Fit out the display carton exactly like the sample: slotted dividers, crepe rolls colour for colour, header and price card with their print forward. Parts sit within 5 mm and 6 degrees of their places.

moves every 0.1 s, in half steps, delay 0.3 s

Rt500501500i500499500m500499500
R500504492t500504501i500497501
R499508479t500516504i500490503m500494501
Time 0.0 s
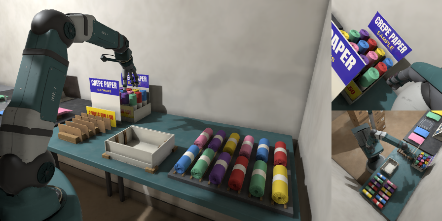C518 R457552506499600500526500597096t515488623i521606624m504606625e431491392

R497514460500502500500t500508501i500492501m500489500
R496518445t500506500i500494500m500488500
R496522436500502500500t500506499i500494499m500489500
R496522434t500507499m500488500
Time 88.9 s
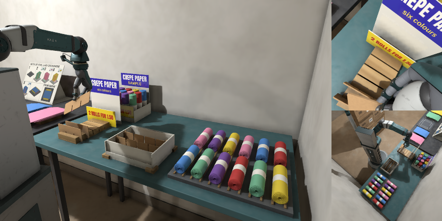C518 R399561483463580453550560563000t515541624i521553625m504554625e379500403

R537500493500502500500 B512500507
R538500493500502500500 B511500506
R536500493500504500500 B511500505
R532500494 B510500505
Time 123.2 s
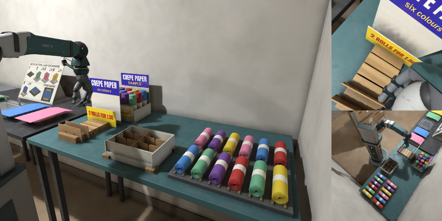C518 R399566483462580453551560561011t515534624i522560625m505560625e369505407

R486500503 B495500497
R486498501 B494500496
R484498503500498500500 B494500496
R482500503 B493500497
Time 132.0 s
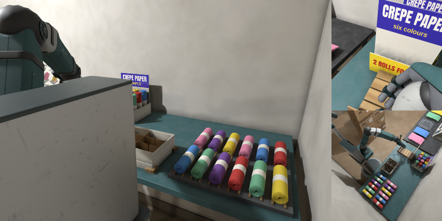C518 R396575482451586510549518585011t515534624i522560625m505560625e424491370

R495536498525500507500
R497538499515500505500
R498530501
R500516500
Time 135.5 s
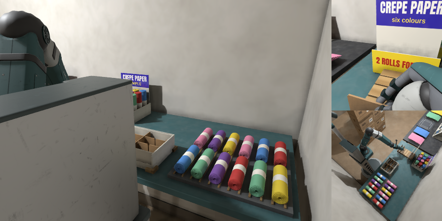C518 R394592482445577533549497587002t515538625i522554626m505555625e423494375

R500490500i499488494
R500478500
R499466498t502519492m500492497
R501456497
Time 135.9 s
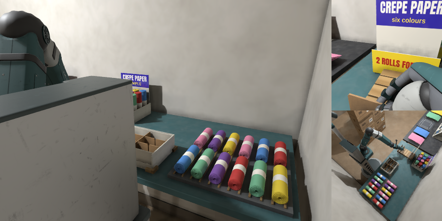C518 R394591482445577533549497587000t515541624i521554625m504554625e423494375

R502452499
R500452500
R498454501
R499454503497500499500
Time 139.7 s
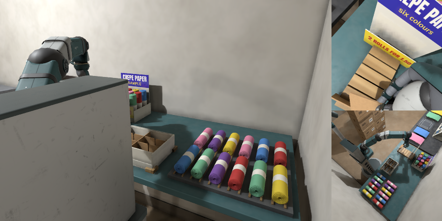C518 R400561482462580454551560562000t515541624i520554625m503553625e420514399

R528500495 B509500506
R530500495500502500500 B510500507
R532500494500502500500 B511500507
R534500494500502500500 B512500507
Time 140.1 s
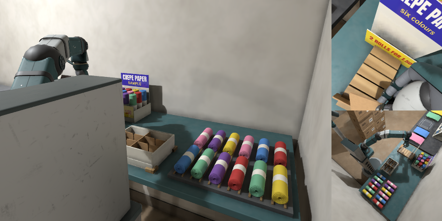C518 R399561482462580454551560562000t515541624i520554625m503553625e418511398

R536498493500502500500 B512500507
R538500493500504500500 B513500508
R540500492 B513500509
R540500492500502500500 B514500509
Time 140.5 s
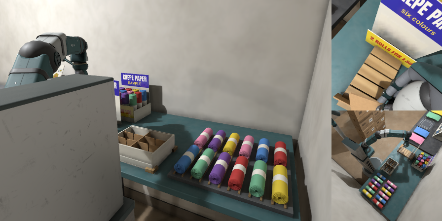C518 R399561482462580454550560562000t515541624i520554625m503553625e415509398

R544500491500502500500 B514500510
R546500491500504500500 B515500510
R546498491500504500500 B516500510
R548498491500504500500 B516500510
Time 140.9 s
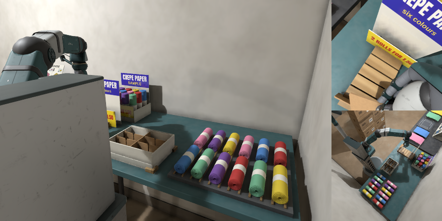C518 R398561482462580453550560562000t515541624i520554625m503553625e412507397

R550500493 B516500510
R551500491500504500500 B517500511
R552500491 B517500511
R550500492500504500500 B517500511
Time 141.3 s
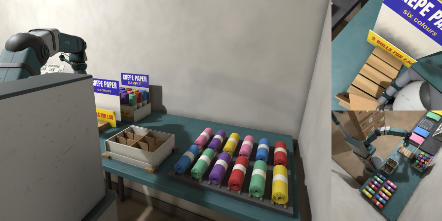C518 R398561482462580453550560562000t515541624i520554625m503553625e408504397

R556500491500504500500 B517500511
R556500491500504500500 B518500512
R553500490500504500500 B518500512
R555500490500504500500 B518500512
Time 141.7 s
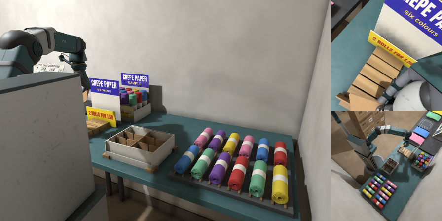C518 R397561482462580453550560563000t515541624i520554625m503553625e404503397

R555500491500504500500 B518500511
R555498491500504500500t499518493i500488495m501492496 B518500511
R555500492500504500500 B518500512
R558500492500504500500 B518500512
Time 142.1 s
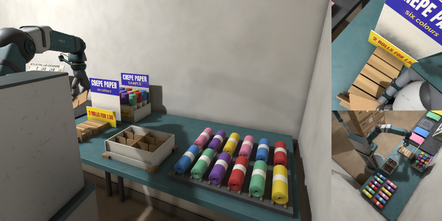C518 R397561482463580453550560563000t515541624i520554625m503553625e399501397

R555500490498504500500 B518500512
R555500491498504500500 B518500511
R555500491500504500500 B518500511
R555500492500506500500 B518500511
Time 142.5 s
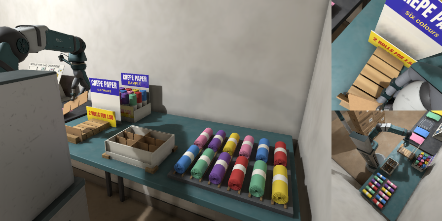C518 R397561483463580453550560563000t514541624i522553625m504553625e395501398

R553498491 B518500512
R551500491500504500500 B517500511
R551500492 B516500511
R553500492500504500500 B516500510
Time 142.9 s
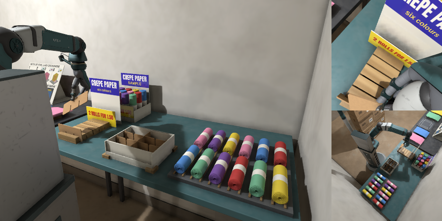C518 R397561483462580453550560562000t514541624i522553625m504553625e390501399

R551500491500504500500 B516500510
R549500491500504500500 B516500510
R547498492500504500500 B515500510
R546500495500504500500t500519492i498490496m501491495 B515500509
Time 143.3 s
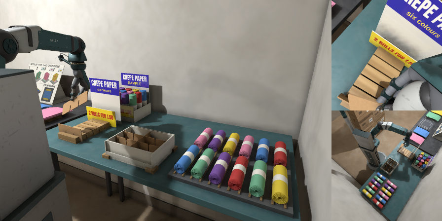C518 R396561483463580453549560563000t514541624i522553625m504553625e385501400

R545500493500504500500 B514500509
R544500493500504500500 B513500509
R542500494 B513500508
R540500494500502500500i500488495 B512500507
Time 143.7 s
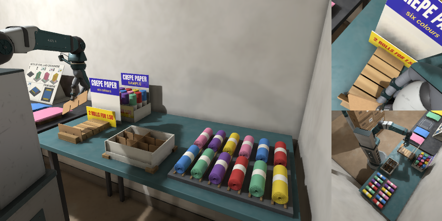C518 R396561483463580453550560562000t514541624i521553625m504553625e382501401

R538500493500504500500 B512500507
R536500493 B511500507
R534500493500502500500 B510500507
R530500496500502500500 B509500506
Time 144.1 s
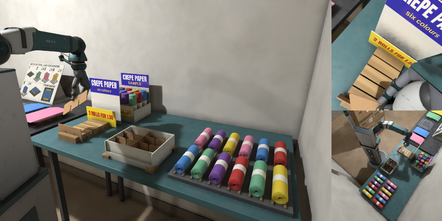C518 R396561483463580453550560562000t514541624i520554625m504553625e378502402

R530500496500504500500 B509500505
R528500496 B508500505
R524500495500502500500 B507500505
R522500495 B506500504
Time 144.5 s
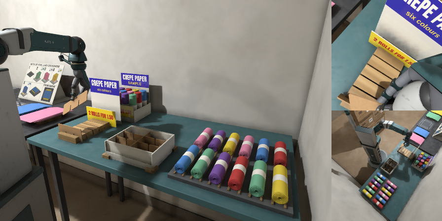C518 R397561483463580453550560562000t514541624i521553625m504553625e376503403

R520500497500502500500 B506500503
R516500497 B505500503
R514498497 B504500502
R512498497500502500500 B503500501
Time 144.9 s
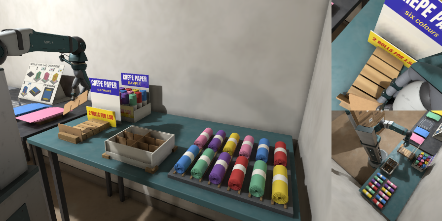C518 R397561483462580453550560562000t514541624i521553625m504553625e374504404

R510500498 B502500501
R506500500
R510500500
R516500497500502500500 B501500499
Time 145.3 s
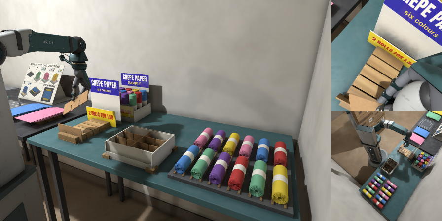C518 R397561483462580453550560562000t514541624i521553625m504553625e374505404

R518500497 B501500498
R512500498 B502500497
B502500496
B503500495
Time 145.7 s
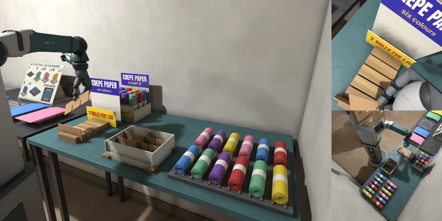C518 R399561483462580453551560562000t514541624i521553625m504553625e374505404

R500500502500498500500 B503500494
R500500502 B504500493
R498500502500498500500 B505500492
R496498500500498500500 B505500491
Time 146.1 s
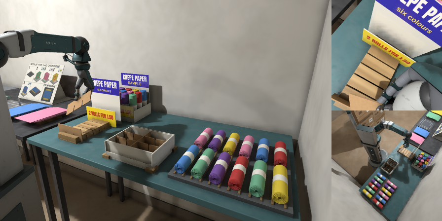C518 R401561482461580454552560561000t514541624i521553625m504553625e375505404

R496498502500496500500 B506500490
R496500502500496500500 B506500489
R494500502500496500500 B507500489
R492500503500496500500 B507500488
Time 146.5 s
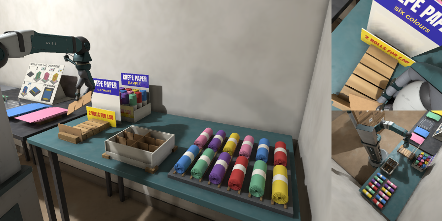C518 R402561482461580454552560560000t514541624i521553625m504553625e374506405

R492500503500496500500 B508500486
R492500505500494500500 B508500485
R495498505500494500500 B509500485
R493500505500494500500 B510500484
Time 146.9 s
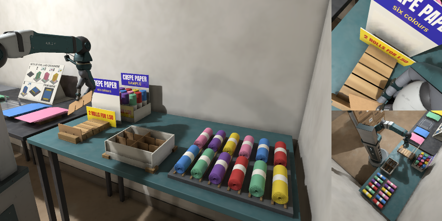C518 R403561482461580454552560560000t514541624i521553625m504553625e373506405

R490500503500494500500 B510500483
R488500504500494500500 B510500482
R491500506500494500500 B511500482
R489500506500494500500 B512500481
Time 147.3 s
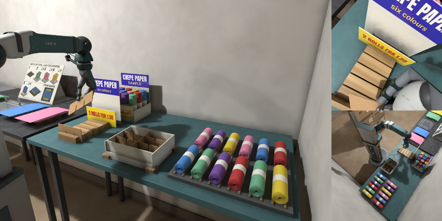C518 R404561482460580454552560560000t514541624i521553625m504553625e371506406

R487500507500492500500 B512500480
R489500504502492500500 B512500479
R489500505500492500500 B512500479
R485498506500492500500 B513500478
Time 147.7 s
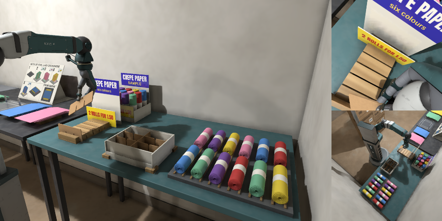C518 R404561481460580455553560560000t514541624i521553625m504553625e369507408

R485500508500492500500 B513500477
R486500508500492500500 B513500477
R485500506500492500500 B513500477
R483500507500490500500 B514500476
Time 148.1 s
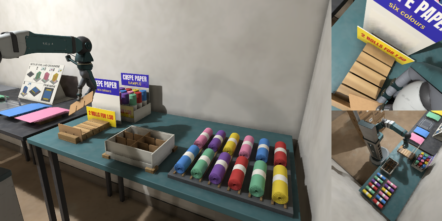C518 R404561481460580455553560560000t514541624i521553625m504553625e366506409

R484498507500490500500 B515500475
R484500508500490500500 B515500475
R484500508500492500500 B515500474
R483500506500490500500t501518492 B515500474
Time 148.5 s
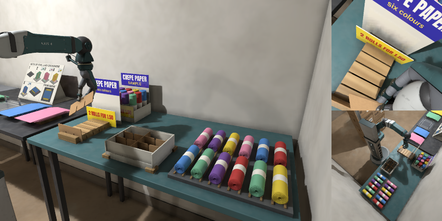C518 R405561480460580455553560560000t514541624i521553625m504553625e363506410

R481500508500490500500 B515500474
R480500509500490500500 B515500474
R482500508500490500500 B515500474
R482498509500490500500 B515500474
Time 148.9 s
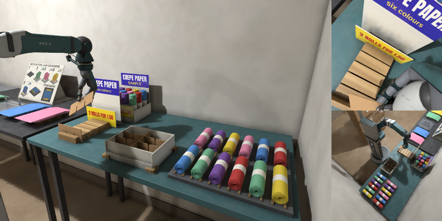C518 R405561480460580455554560559000t514541624i521553625m504553625e360506412

R480498510500490500500 B515500473
R481500510500490500500 B515500473
R482500510500490500500 B516500473
R480500509500490500500 B516500474
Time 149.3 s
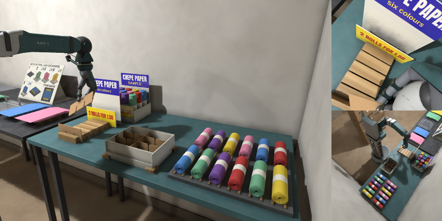C518 R405561480460580455554560559000t515541624i521553625m504553625e357505414

R480500510500490500500 B516500473
R480500510500488500500 B515500474
R482500509500488500500 B515500474
R480500509500490500500 B515500474
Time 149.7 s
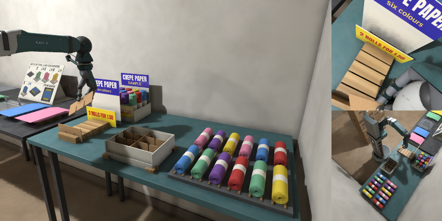C518 R405561480460580455554560559000t515541624i521553625m504553625e354505417

R480500509500490500500 B515500474
R480500510500490500500 B515500475
R482500509500490500500 B515500475
R479498509500490500500 B514500475
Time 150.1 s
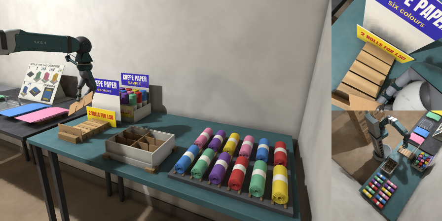C518 R404561479460580455553560559000t515541624i521553625m504553625e351504419

R481500508500490500500 B514499475
R481500508500490500500 B514500476
R481500512500490500500 B514500478
R478498512500490500500 B513500478
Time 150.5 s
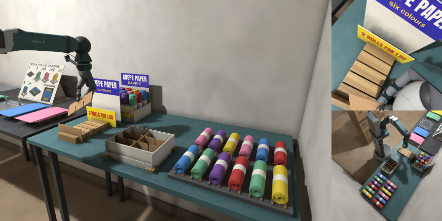C518 R404561480460580455553560560000t515541624i521553625m504553625e348503422

R483500508500492500500 B513500478
R484500507500492500500 B512500478
R483500509500492500500 B512500479
R483500509500492500500 B512500480
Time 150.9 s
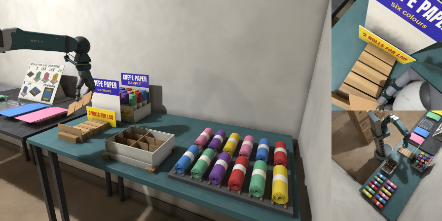C518 R403561480460580455553560560000t515541624i521553625m504553625e345502424

R483500509500492500500 B512500481
R483500509500492500500 B511500481
R485498508500492500500 B510500482
R485498508500492500500 B510500483
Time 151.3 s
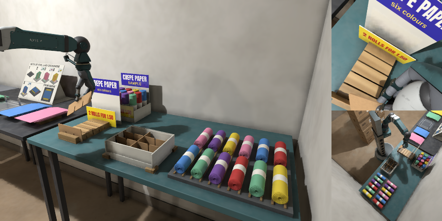C518 R403561480460580455553560560000t515541624i521553625m504553625e343501427

R485500508500492500500 B510500484
R485500509500492500500 B509500485
R487500507500494500500 B509500486
R488500506500494500500 B508500487
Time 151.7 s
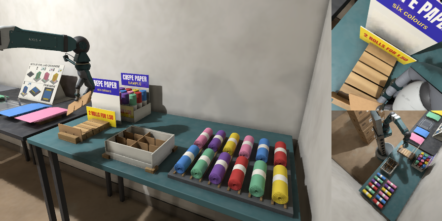C518 R402561480461580455553560560000t515541624i521553625m504553625e341500429

R487500508500494500500 B508500487
R488500506500494500500 B507500488
R488500506 B506500489
R490500507499496502500 B505500490
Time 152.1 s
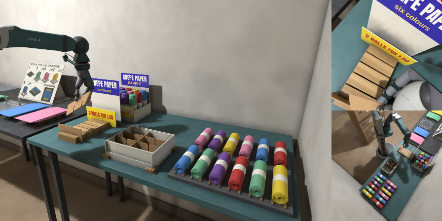C518 R401561481461580454552560561000t515541624i521553625m504553625e339499431

R491500506499496502500 B505500492
R491500506500496500500 B505500493
R491500506500496500500 B504500494
R492498504500496500500 B504500494
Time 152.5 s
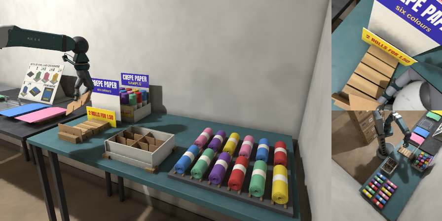C518 R401561481461580454552560561000t515541624i521553625m504553625e338498432

R495500504 B503500495
R494500506500498500500 B502500496
R495500504500498500500
R495500504500498500500 B501500499
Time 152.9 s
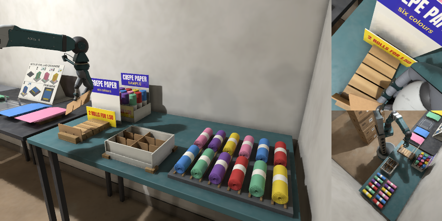C518 R400561482461580454551560561000t515541624i521553625m504553625e337498434

R495500504
hold
R497498501
hold
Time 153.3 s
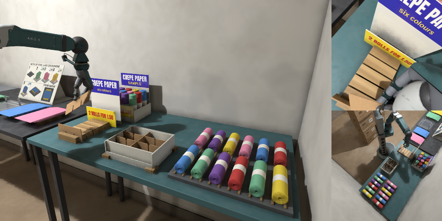C518 R400561483461580454551560561000t515541624i521553625m504553625e336498434

hold
hold
hold
R507500497501504498500
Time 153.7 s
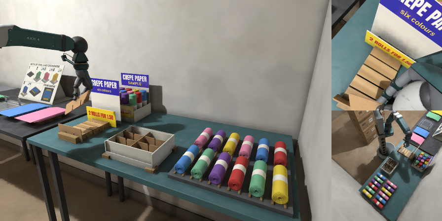C518 R399561483461580453551560561000t515541624i521553625m504553625e336498434

R514500493503510495500
R525500487505518492500
R531500482509522489500
R533500479509524489500
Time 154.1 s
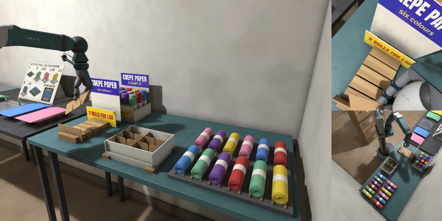C518 R400561483461580455552560561000t515541624i521553625m504553625e336498434

R533502479509524489500
R535502480510524488500
R535500480510524488500
R533500479510524488500
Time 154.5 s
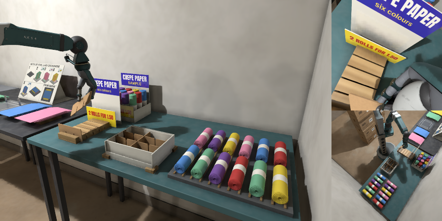C518 R406561480461585466566552554000t515541624i521553625m504553625e336496431

R535502480509522489500
R535502480509522489500
R534502481510524488500
R532502480512524489500
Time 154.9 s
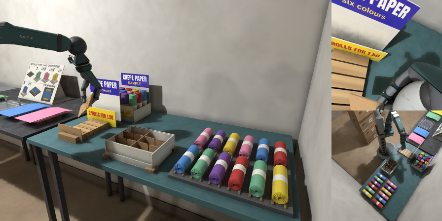C518 R413562476463591479579542545000t515541624i521553625m504553625e335495427

R533502479512522489500
R534504477512522489500
R533504479512522489500
R531502477513522487500
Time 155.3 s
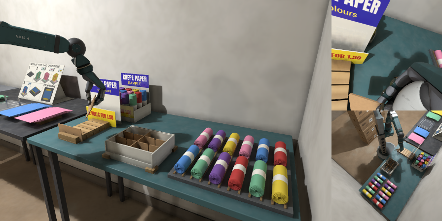C518 R421563473468594492588533534000t515541624i521553625m504553625e334494425

R532502476513522487500
R532502476512522489500
R535502475512522489500
R534502477513522487500
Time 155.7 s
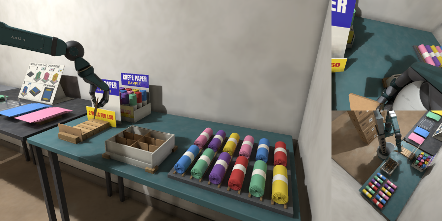C518 R428563469476597505595522521000t515541624i521553625m504553625e334492422

R534502477513522487500
R534502477515522488500
R534502477515520488500
R534500477515520488500t501518493m501491495
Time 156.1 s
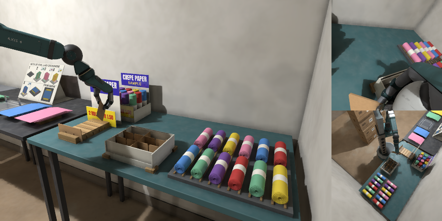C518 R435564465486597518599513507000t515541624i521553625m504553625e333492419

R536502478515520488500
R539504477516520486500
R539504477516520486500
R534504477516518486500
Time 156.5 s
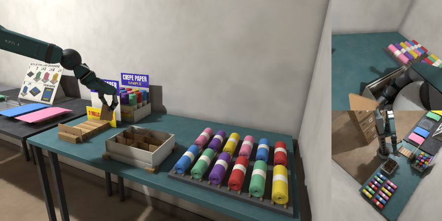C518 R443564461497596529600505493000t515541624i521553625m504553625e334492417

R534504477516518486500
R537506476518518488500
R539506477518518488500
R539506477518518488500
